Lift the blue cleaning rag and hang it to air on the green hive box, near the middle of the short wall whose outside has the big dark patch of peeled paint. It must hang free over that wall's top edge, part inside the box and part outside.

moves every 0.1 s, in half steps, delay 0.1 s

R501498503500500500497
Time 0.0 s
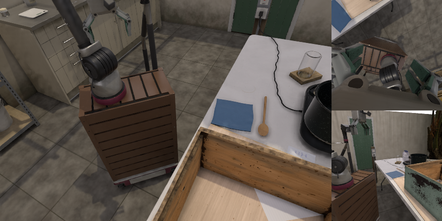C546 R450583421500600500404500471112

R511506505500502500500
R524520510500504500493
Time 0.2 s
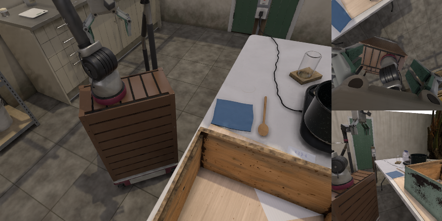C546 R450584421500600500404500471112

R542536514500506500500
R561548516500510500493
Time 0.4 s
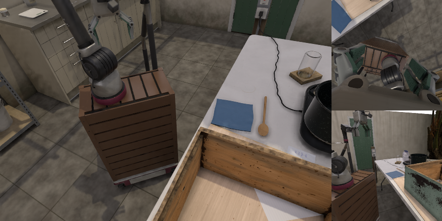C546 R454587423500600500404500473105

R575560519500512500500
R583568520501512498494
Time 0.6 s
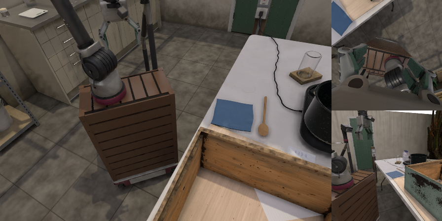C546 R462594424499600500403499478099

R583574522499514497500
R580574523499514497493
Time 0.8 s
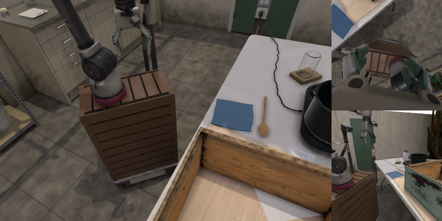C546 R471601426499600500402499482093

R579574525499514497500
R581572526501514498494
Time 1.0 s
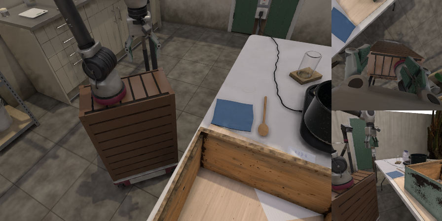C546 R479609428499600500401499487087

R581570526501514498500
R579570525499512497494
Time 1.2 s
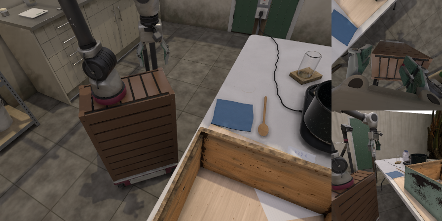C546 R487617431498600500400498492082

R582572524500512496500
R585574521502514496494
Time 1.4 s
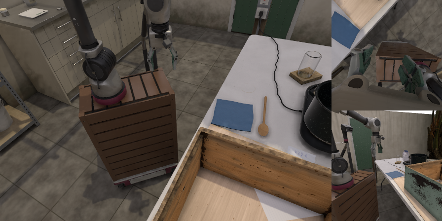C546 R495625433499600500400499496076

R587576522501514498500
R582576524499514497493
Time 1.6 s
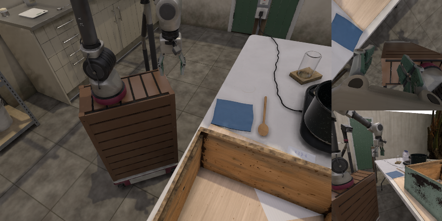C546 R504633435499600500400499502071

R579574525499514497500
R577572524500514496494
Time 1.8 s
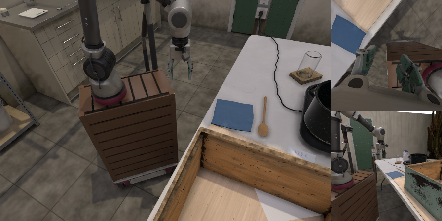C546 R513641438499600500400499507064

R580570523502514496500
R582568524501514498494
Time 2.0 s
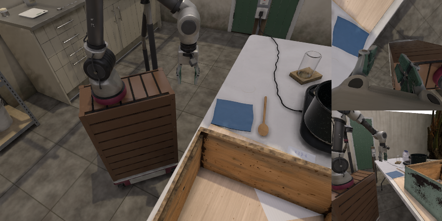C546 R521648440499600500401499512059

R582568524499514497500
R581570521499514497489
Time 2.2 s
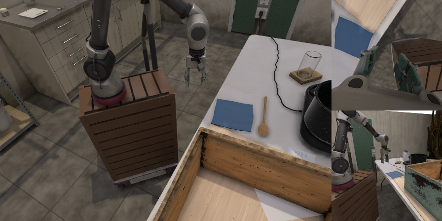C546 R529656442499600500401499517053

R577572520501518498500
R574574518501522498500
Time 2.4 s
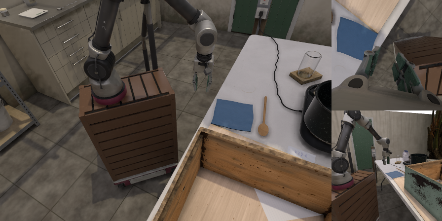C546 R538663444499600500403499523042

R568578520499518497500
R566584521
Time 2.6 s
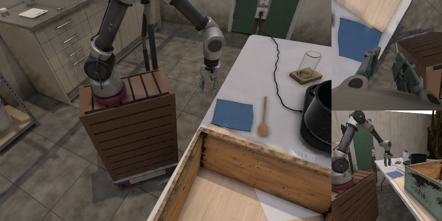C546 R545672446499600500404499529042

R561592516
R557594512
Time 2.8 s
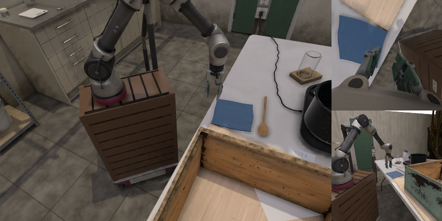C546 R551681448498600499405499530042

R549592508502500496500
R539586506
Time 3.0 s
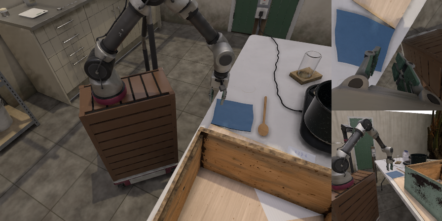C546 R557691449499600500405499530042

R527572504
R518550504
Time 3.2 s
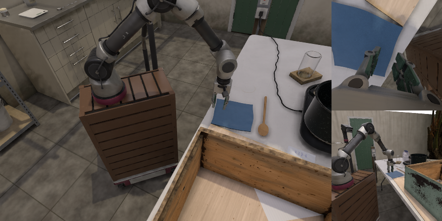C546 R560700450499600500405499530042

R508526502
R502508501
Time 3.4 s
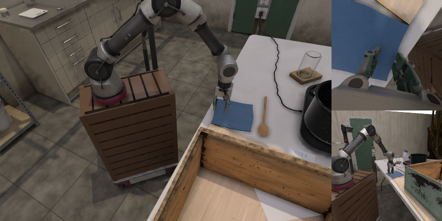C546 R561703450499600500405499530042

hold
hold
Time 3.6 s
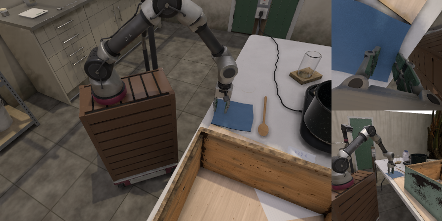C546 R561703450500600500405500530042

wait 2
R497494501
hold
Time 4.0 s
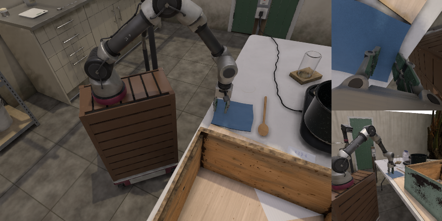C546 R561703450500600500405500530042

hold
hold
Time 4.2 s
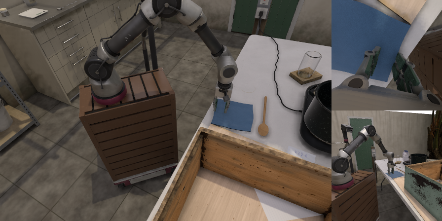C546 R561703450500600500405500530042

R496498503
R496502505500502500500
R496506505
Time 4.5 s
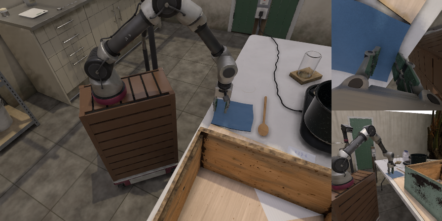C546 R561703450500600500405500531042

R498508504498502499500
R498508504498502499500
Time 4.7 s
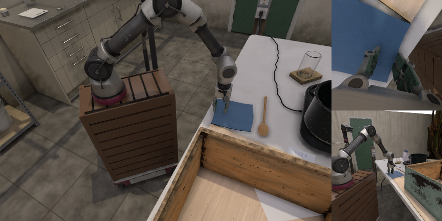C546 R561705450500600500405500531042

R498508504
R497508501500502500500
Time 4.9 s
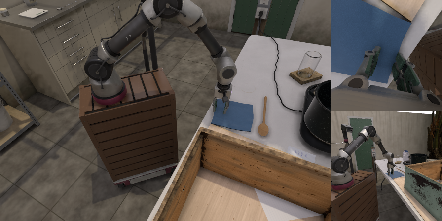C546 R561706451500600500405500532042

R497508501
R497508501
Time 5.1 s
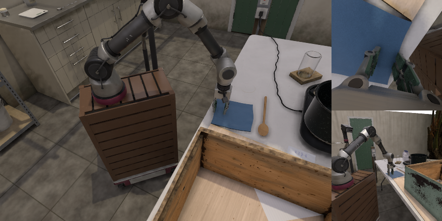C546 R561707451500600500405500533042

R497508501
R497508501
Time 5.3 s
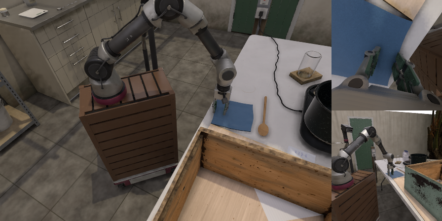C546 R561708451500600500405500533042

R499508502
R499510502
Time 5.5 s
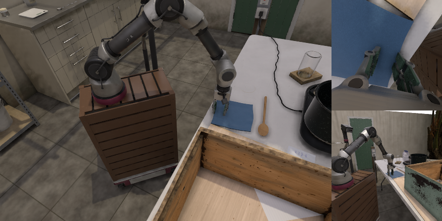C546 R561709451500600500405500533042

R497496501
hold
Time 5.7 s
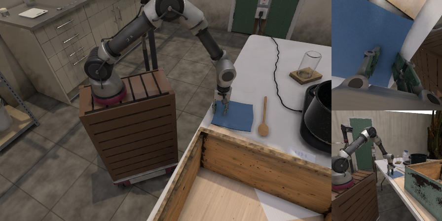C546 R561709451500600500405500533042

hold
hold
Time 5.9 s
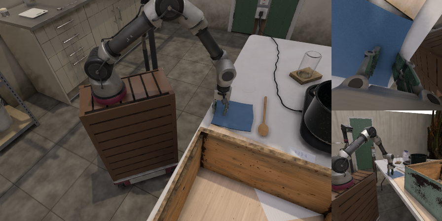C546 R561709451500600500405500533042

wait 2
R499500502500500500490
R498502504500500500490
R498502504500500500490
hold
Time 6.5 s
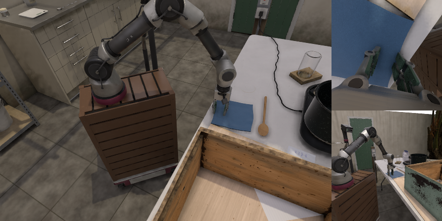C546 R561709451500600500405500533042

R497500501
R497500501500500500490
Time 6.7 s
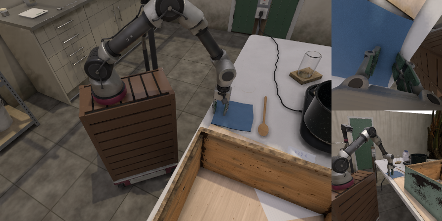C546 R561709451500600500405500533034

R497502501500500500490
R497502501500500500490
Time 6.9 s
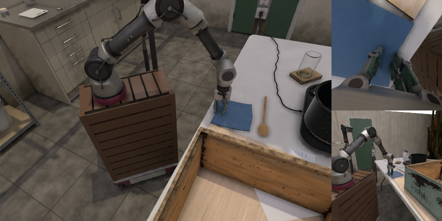C546 R561709451500600500405500533027

R496502500500500500490
R495502502500500500490
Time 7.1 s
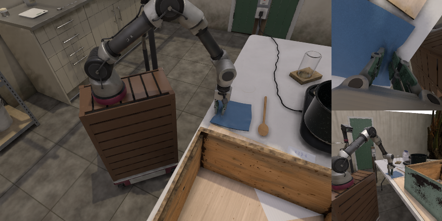C546 R561709451500600500405500533018

R495502502500500500492
R497502501500500500494
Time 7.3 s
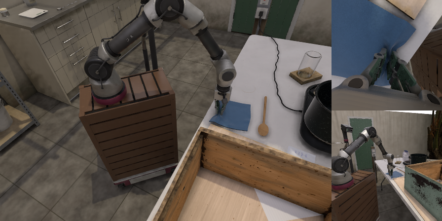C546 R561709451500600500405500532009

hold
hold
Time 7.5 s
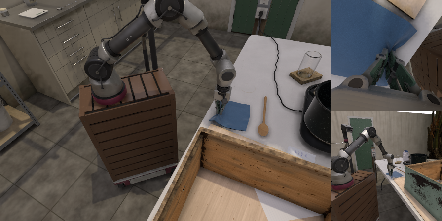C546 R561709451500600499405500532006

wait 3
R496490500
R496476500
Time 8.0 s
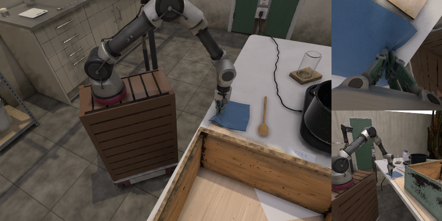C546 R561709451500600500405500532006

R496456503
R498436504500500500490
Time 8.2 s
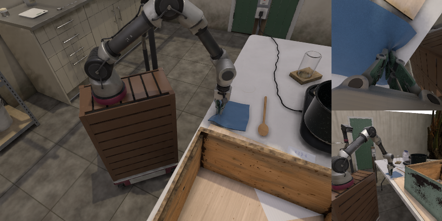C546 R561706451500600500405500533006

R496414503
R496402500
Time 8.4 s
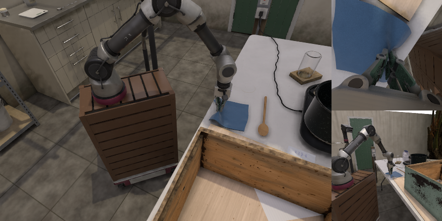C546 R561699451500600500405500533006

R496392498
R496390498
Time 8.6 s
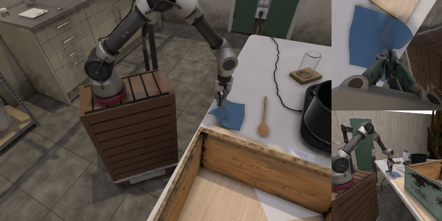C546 R560689451500600500405500533005

R491388496
R482390487
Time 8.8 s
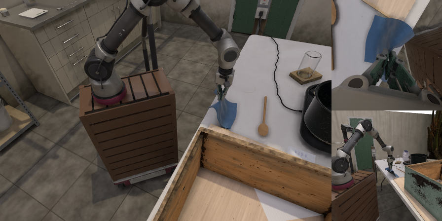C546 R560678451500600500405501533005

R467396471500502500500
R455404456
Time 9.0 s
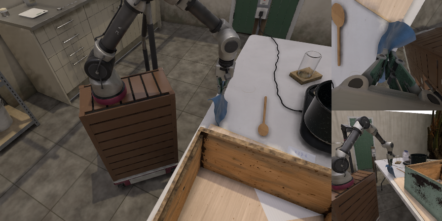C546 R558667449500600500406501533005

R441420443499502502500
R432436434499504502500
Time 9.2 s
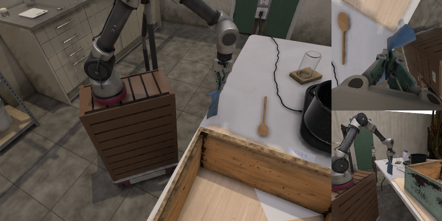C546 R553657444501600500406501534005

R427450427
R422458422499502502500
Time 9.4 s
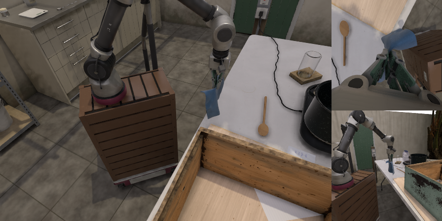C546 R546652436501600500406501535005

R424464419499502502500
R426468418499504502500
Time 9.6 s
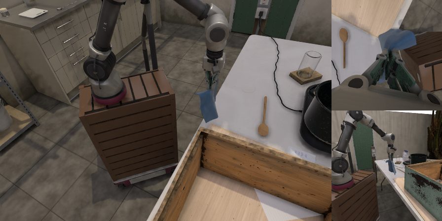C546 R538648428501600500406500535005

R426472415
R425474412499502502500
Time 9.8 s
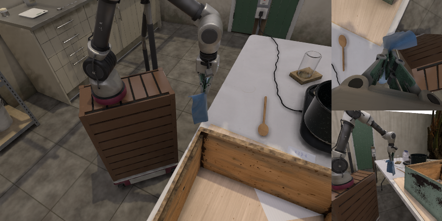C546 R531645420500600500407500537005

R426476409497504501500
R428478405497504501500
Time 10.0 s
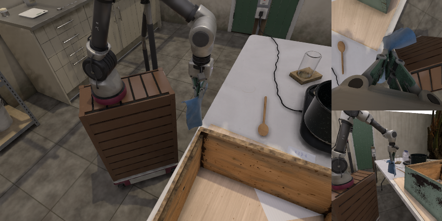C546 R524643410500600501407500537005

R430484402
R434490402499502502500
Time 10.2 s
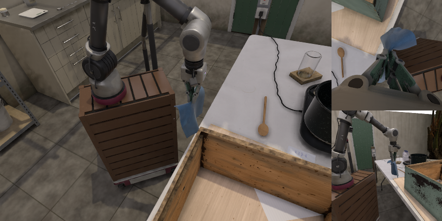C546 R516641400501600500408500538005

R439496402499504502500
R445496402
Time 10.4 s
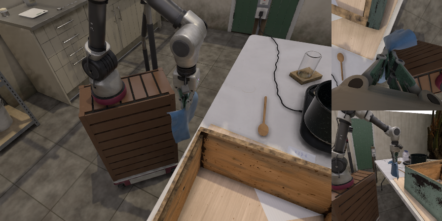C546 R510640390500600501408500539005

R448494401497504501500
R450492400497504501500
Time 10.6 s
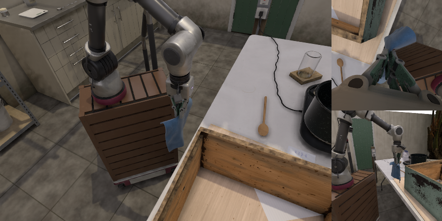C546 R505640380500600501408500540005

R450494400
R448496401499504502500
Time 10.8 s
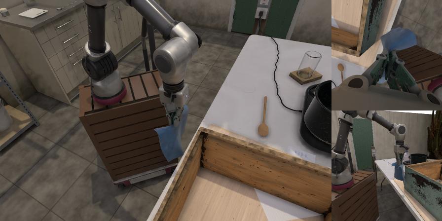C546 R499639370500600501409500541005

R449496404
R450496409
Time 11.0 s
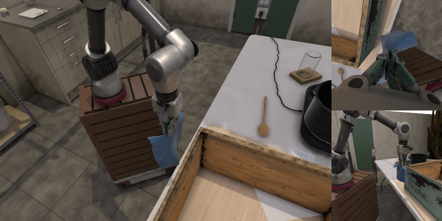C546 R494639360500600501409500543005

R459496420498502499500
R467498435
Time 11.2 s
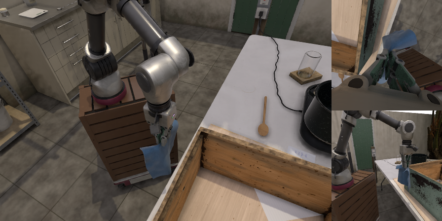C546 R489639350500600501410500543005

R477496456497502501500
R484496472
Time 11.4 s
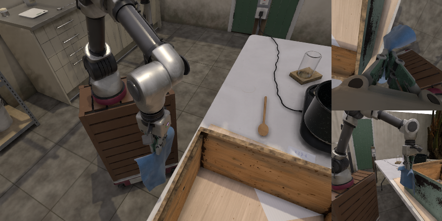C546 R486639344501600501410500543005

R491496487
hold
